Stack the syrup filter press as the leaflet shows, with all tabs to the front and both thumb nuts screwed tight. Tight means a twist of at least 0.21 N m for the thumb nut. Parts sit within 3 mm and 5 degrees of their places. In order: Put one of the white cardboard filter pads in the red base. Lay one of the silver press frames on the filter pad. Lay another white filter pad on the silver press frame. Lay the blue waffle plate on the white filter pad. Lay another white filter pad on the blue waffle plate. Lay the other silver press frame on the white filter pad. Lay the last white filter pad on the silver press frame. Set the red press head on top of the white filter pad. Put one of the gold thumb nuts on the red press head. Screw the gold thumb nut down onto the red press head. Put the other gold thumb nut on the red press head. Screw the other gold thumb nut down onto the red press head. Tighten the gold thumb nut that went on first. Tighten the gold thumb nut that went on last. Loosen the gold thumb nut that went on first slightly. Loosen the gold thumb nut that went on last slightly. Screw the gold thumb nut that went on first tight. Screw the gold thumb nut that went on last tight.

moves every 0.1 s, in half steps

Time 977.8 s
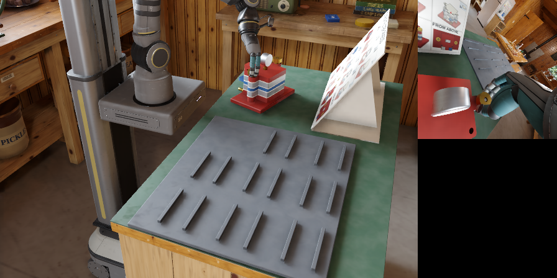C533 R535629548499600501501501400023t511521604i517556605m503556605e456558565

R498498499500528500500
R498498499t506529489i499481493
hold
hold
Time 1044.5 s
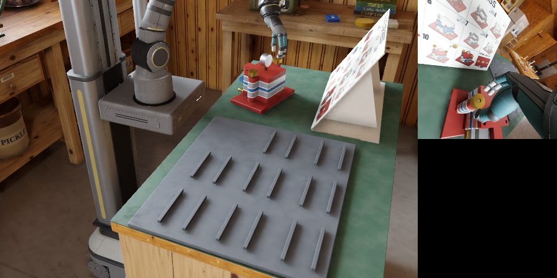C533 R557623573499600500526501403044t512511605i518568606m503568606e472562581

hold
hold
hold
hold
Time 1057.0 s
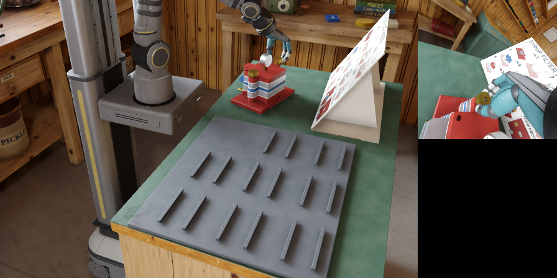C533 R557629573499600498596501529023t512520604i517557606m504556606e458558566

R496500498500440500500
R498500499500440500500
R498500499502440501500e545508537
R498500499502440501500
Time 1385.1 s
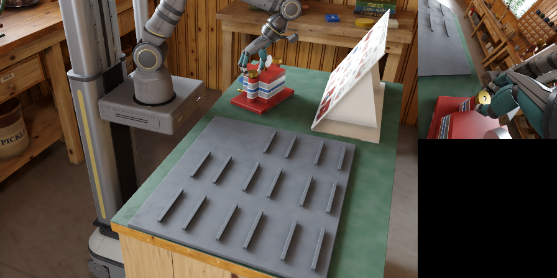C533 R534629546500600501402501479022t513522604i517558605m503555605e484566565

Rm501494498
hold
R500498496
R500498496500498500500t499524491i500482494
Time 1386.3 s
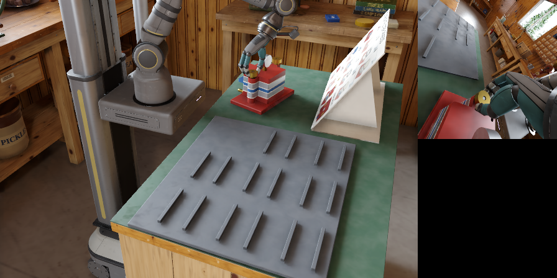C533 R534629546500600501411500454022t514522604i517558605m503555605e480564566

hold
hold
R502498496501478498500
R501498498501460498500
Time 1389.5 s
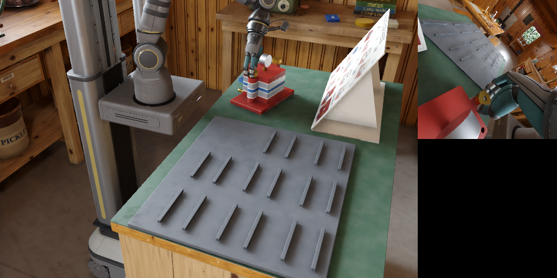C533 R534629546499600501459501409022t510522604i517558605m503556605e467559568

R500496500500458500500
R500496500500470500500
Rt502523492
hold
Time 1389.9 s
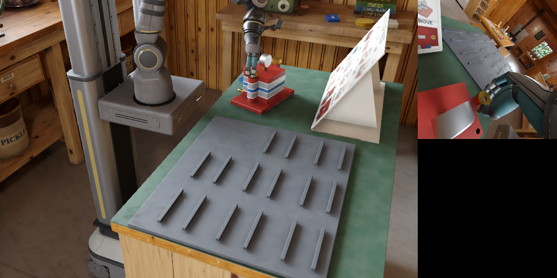C533 R534629546499600501476501403022t510522604i517558605m503556605e463558569

hold
R500496500500484500500
R500496500500470500500
R500496500500460500500
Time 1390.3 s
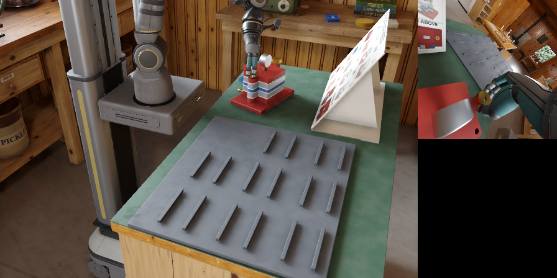C533 R534629546499600501484500401022t510522604i517558605m503556605e461558569

R499496502502460501500
R499496502502470501500
hold
hold
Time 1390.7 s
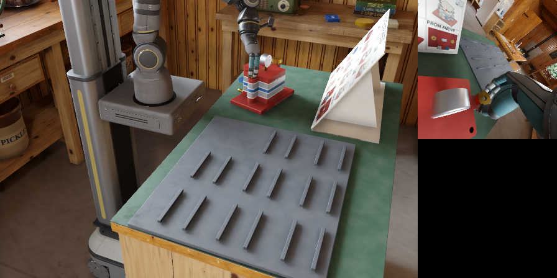C533 R534629546498600501502501400022t511522604i517558605m503556605e456557569

Rt503522492
hold
R500496500500498500500
R499496502500486500500
R499496502500472500500
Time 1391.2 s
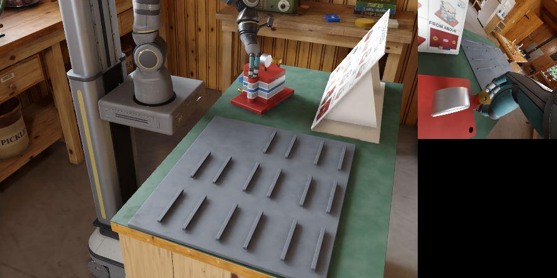C533 R534629546498600501505501400022t511522604i517558605m503556605e455557569

R499496502501460498500
R500496500501458498500
R500496500500470500500
R500496500500484500500
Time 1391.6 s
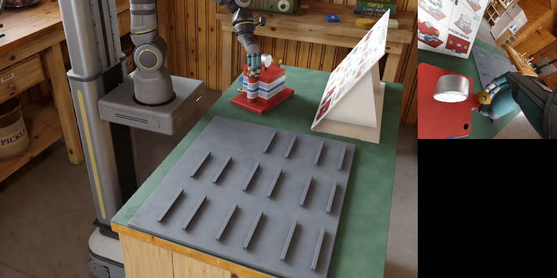C533 R534629546499600501525501403022t512522604i517558605m503556605e449557569

hold
hold
hold
R500496500500486500500
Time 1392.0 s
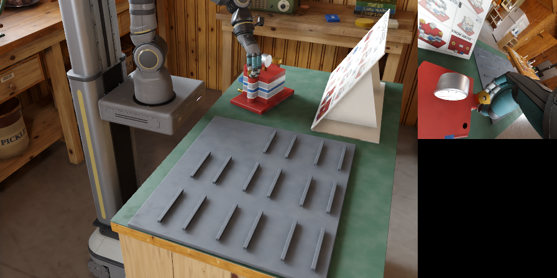C533 R534629546499600500529501404022t512522604i517558605m503556605e449557569

R500496500500470500500
R502496501500460500500
R503496499500458500500
R503496499500470500500
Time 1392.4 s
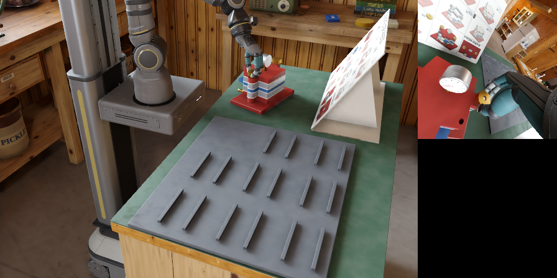C533 R534629546498600500549500413022t511522604i517558605m503556605e444558569

hold
hold
hold
R502496501502486501500
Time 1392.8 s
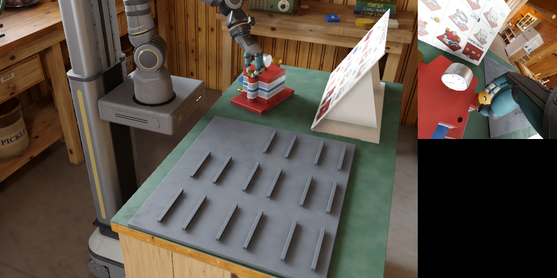C533 R534629546498600500553500415022t511522604i517558605m503556605e443558569

R502496501502470501500
R502496501500460500500
R502496501501458498500
R502496501501470498500
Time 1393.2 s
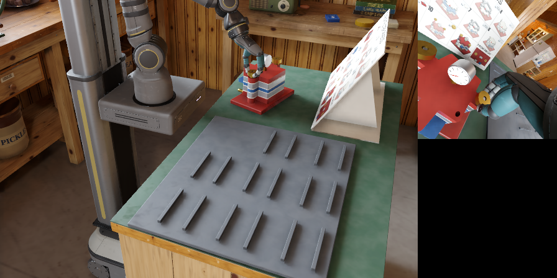C533 R534629546499600500570501429022t511522604i517558605m503556605e439559568

hold
hold
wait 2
Rt501511497i500491498m501496498
Rt499500500i500499500m500499500
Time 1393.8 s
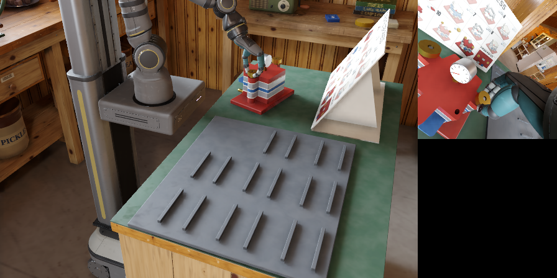C533 R534629546499600500573501432022t511522604i517558605m503556605e438559567

Rt500499500i500501500m500501500
Rt500499500i500502500m500502500
Rt500499500i500502500m500502500
Rt500498500i500502500m500502500
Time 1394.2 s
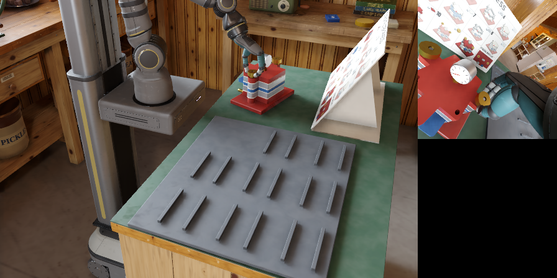C533 R534628547499600500573500432027t511520604i517560606m502558605e438559567

Rt501491500i500508500m500509500
Rt502491500m501511500
Ri500505500m501508500
Rt501497500m501503500
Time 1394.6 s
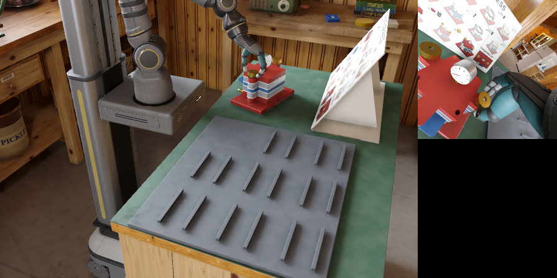C533 R534628547499600500573501432043t512512604i517568606m503568605e438559567

hold
Rm500499500
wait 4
R501502498
hold
hold
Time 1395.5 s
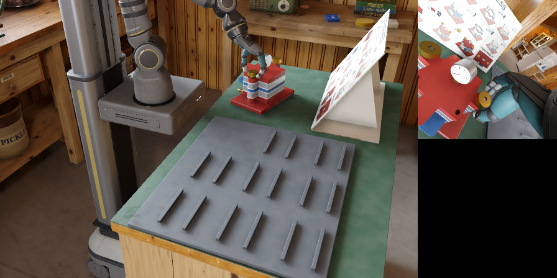C533 R534629547499600500573501432044t512511604i517568606m503568605e438559567

hold
R501498498499488502500
R503498499499472502500
R502500501500450500500
R500500500502436501500
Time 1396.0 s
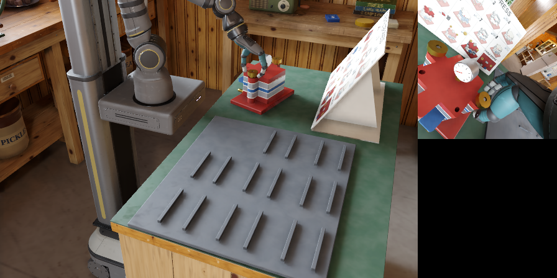C533 R534629547498600499582501442044t512511604i517568606m503568605e436559566

R500500500500426500500
R501500498500424500500
R501500498501434498500
R502502496500448500500
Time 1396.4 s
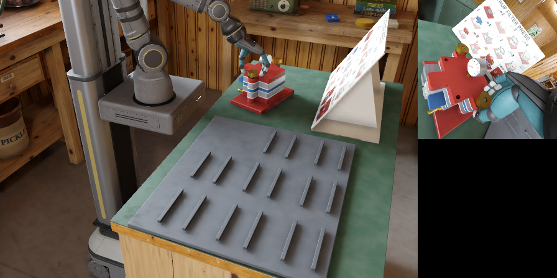C533 R534629547499600499598501481044t512511604i517568606m503568605e433561557

R502502496500470500500
hold
R501498498500496500500
hold
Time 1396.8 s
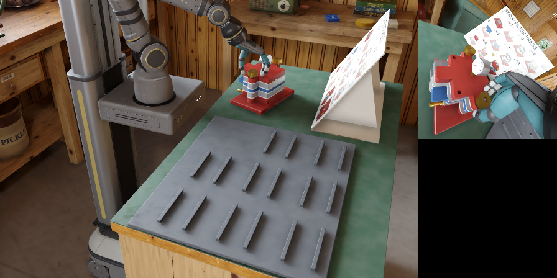C533 R534629547499600499600501494044t512511604i517568606m503568605e433562553

hold
Rt500503500i500497500m500497500
R500500496500504500500t500508500i500492500m500491500
R500500496500522500500t500512500i500488500m500488500
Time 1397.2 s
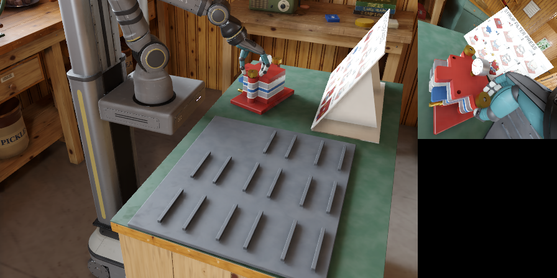C533 R534629547499600499600501494035t512515604i517563606m503563606e432562553

R499500497500542500500t500511500i500487500m500488500
R500500500500558500500t500509500i500494500m500494500e507488553
R500502500500562500500t501503499i500495498m500498499
R501502498500564500500t503514496i500488496m500495497
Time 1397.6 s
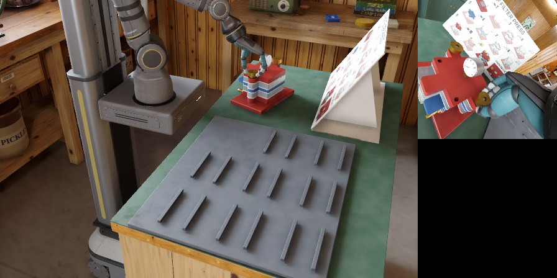C533 R534629547499600499593501462026t511520605i518558606m503557606e433560561

R501502498500562500500t505525491i499481493m500491496
R501500498500544500500t505528489i499480493m501490496
Rt505528489i499479492m501489496
hold
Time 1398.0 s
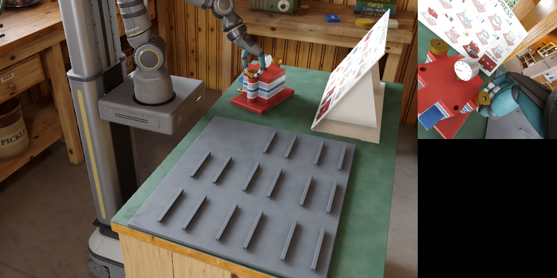C533 R534629546499600499581501441022t511521604i519557605m504556605e436559567

Rt505525491i498481494m500491497
Rt504519494i497485496m500493498
hold
Rt505523492i499482494m500492497
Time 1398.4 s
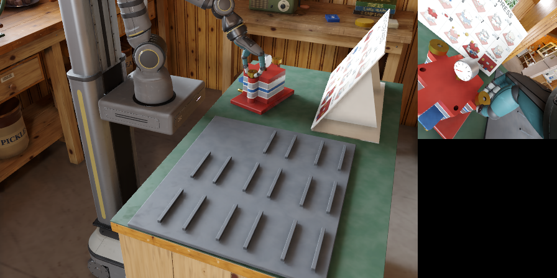C533 R534629546499600499581501441023t511521604i518557606m503556605e436559567

R501500498500512500500t505527490i499479492m500490496
R501500498500532500500t506528489
R501500498500552500500
R500500500500562500500t505522493i499484495m501493498
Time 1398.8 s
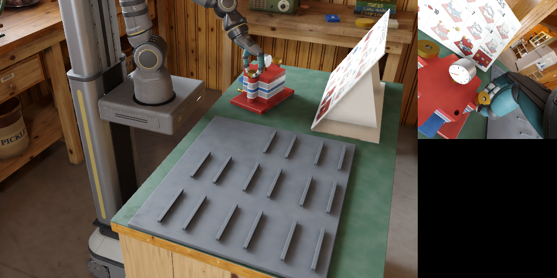C533 R534629546499600500568501427022t513521604i518557605m503555605e438559568

R500500500500564500500t504521493
R502500501500564500500
R502500501500554500500t504524492i499481494m501492497
Rt504527490i499480493
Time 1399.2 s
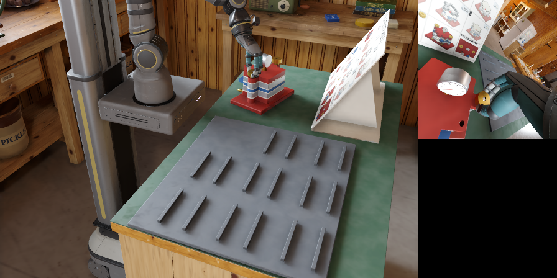C533 R534629546499600500539501408023t512521604i518557606m503556605e446558570

R503500499500514500500t505528489i499479492m501491496
hold
hold
hold
R500500500502522501500
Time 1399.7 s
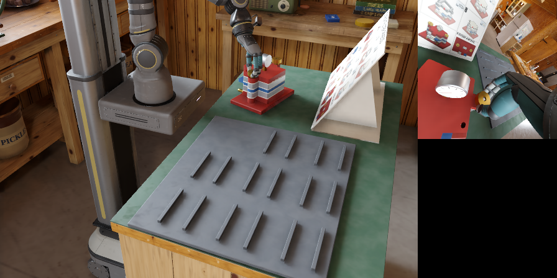C533 R534629546499600500536500407023t511521604i517557605m504555605e447557570

R500500500502542501500
R500500500500560500500
R500502500500564500500
R500502500500566500500
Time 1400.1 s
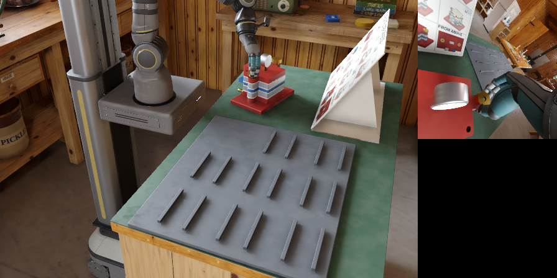C533 R534629546499600501508501400022t512521604i517557605m504556605e454557569

R500500500500562500500
R501500498500544500500
hold
hold
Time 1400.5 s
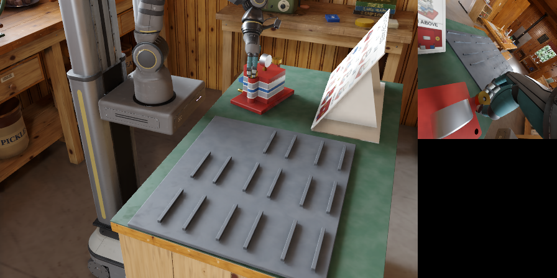C533 R534629546499600501480501402022t511521604i517557605m504556605e461558569

hold
hold
hold
R501500498500518500500t507528489
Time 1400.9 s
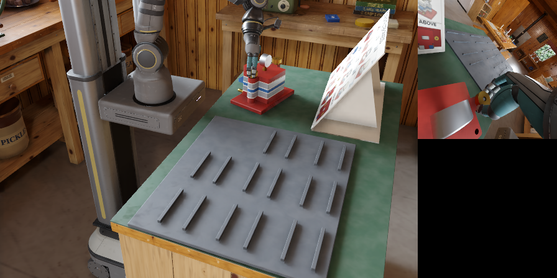C533 R534629546499600501480501402022t511521604i517557605m504556605e461558569

R501500498500532500500
R503500499502544501500
R503500499502544501500
R503500499500532500500
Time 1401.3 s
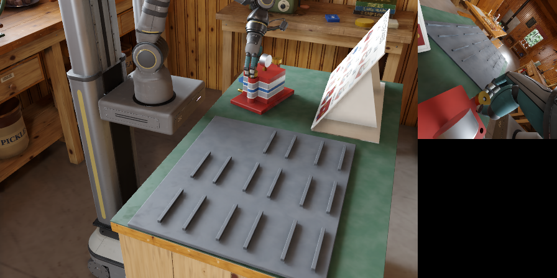C533 R534629546499600502457501409023t511521604i517557605m504556605e467559568

R501500498500518500500
hold
Rt509528489
hold
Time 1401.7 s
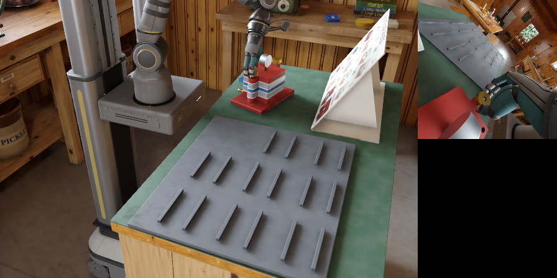C533 R534629546500600501453501412023t511521604i517557605m504556605e469559567

hold
hold
R501500498500522500500
R502500496500540500500
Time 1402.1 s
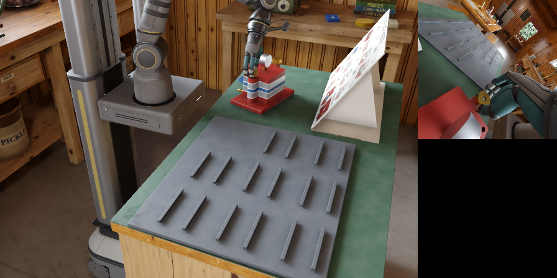C533 R534629546500600501449501414023t512521604i517557605m504556605e469560567

R502500496500540500500
hold
hold
hold
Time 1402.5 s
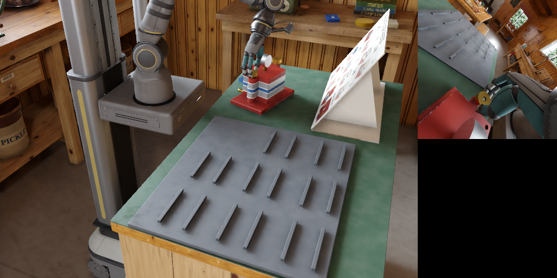C533 R534629546500600501437501422023t512521604i517557605m504555605e473561567

hold
R502500496500518500500
R502500496500532500500
R502502496500532500500
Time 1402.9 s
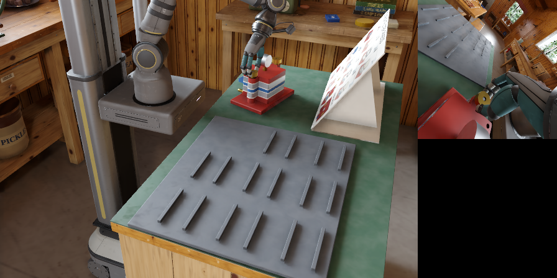C533 R534629546500600501429501429023t512521604i517557605m504555605e474561566

hold
hold
hold
hold
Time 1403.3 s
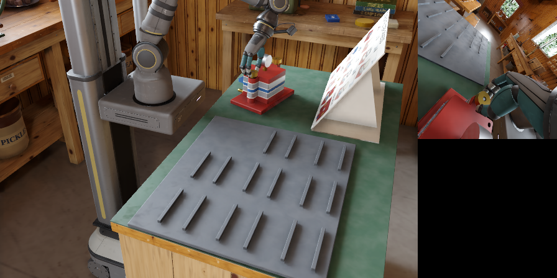C533 R534629546500600501426501433023t512521604i517557605m504555605e476562566

hold
R502500496502518501500
R502500496502532501500
R502500496500532500500t509529488m500491497
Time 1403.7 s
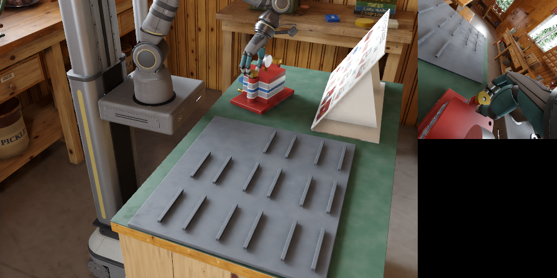C533 R534629546500600502419501441023t511521604i517557605m504555605e477562566

hold
hold
hold
hold
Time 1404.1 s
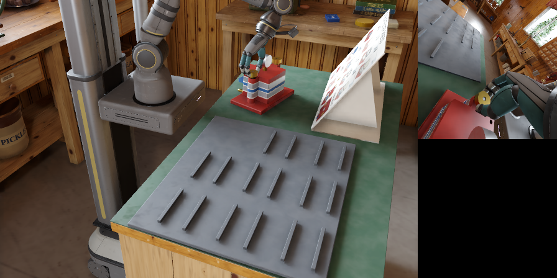C533 R534629546500600501416501445023t512521604i517557605m503555605e478563565

hold
hold
R502500496500518500500
R502500496500534500500
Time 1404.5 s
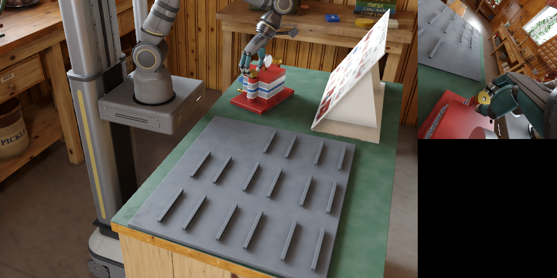C533 R534629546500600501415501447023t513521604i517557605m503555605e479563565

R502500496500532500500
hold
hold
hold
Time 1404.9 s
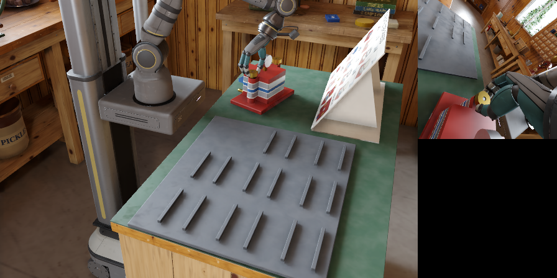C533 R534629546501600501409501459023t512521604i517557605m503555605e481564565

R502500496502520501500
R502500496502534501500
R502500496500532500500
hold
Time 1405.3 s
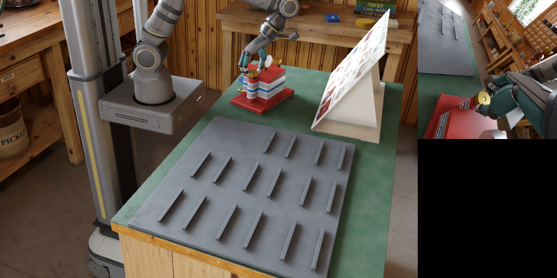C533 R533629546501600501404501472023t512521604i517557605m503555605e482565564

hold
hold
hold
hold
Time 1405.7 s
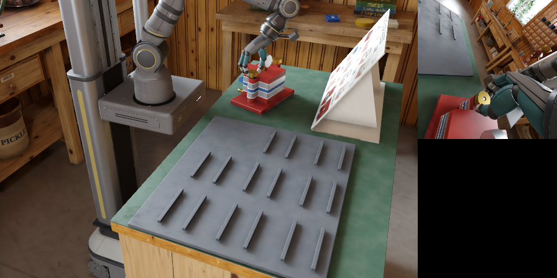C533 R533629546501600501404501473023t512521604i517557605m503555605e483565564

hold
R501500498500518500500
R501498498500530500500
R501498498502530501500
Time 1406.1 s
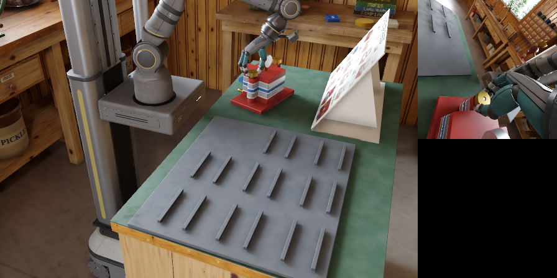C533 R533629546501600501401501483023t512521604i518557605m504555605e483565563

hold
hold
hold
Rt507522493i499484495m500493498
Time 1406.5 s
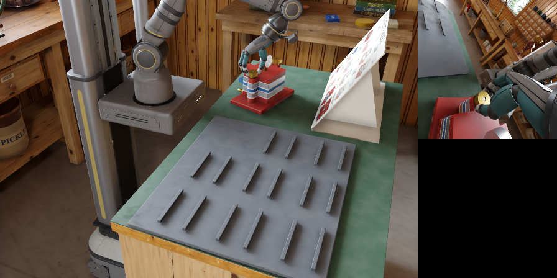C533 R533629546500600501401501487023t512521604i518557605m504555605e484566563

Rt502508499i500494499m500498500
Rt500499500i500501500m500501500
Rt500499500i500501500m500501500
R501500498t500499500i500502500m500502500
Rt501498500i500502500m500502500
Rt501495499i500505499m500506499
